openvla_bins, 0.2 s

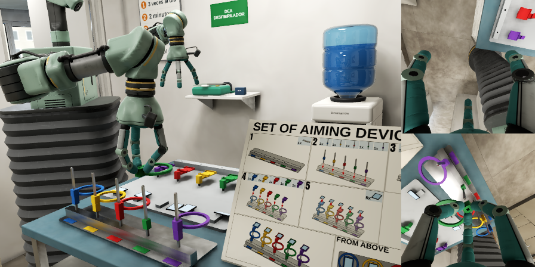R -129 69 745, -5 98 21, -99 -8 13, 15, tips 0 -17 145, 13 7 145, -14 8 145. L -85 -202 1425, 6 98 21, 6 21 -98, 142, tips 0 82 147, 71 -41 147, -71 -41 147. Base. Camera 407, -6 -98 -21

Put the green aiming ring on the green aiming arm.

131 139 130 127 129 125 0 128 128 128 128 128 128 128 128 128 128 128 128 128 128 128 255 128 128 128 128 128 128 128 128 128 128 128 128
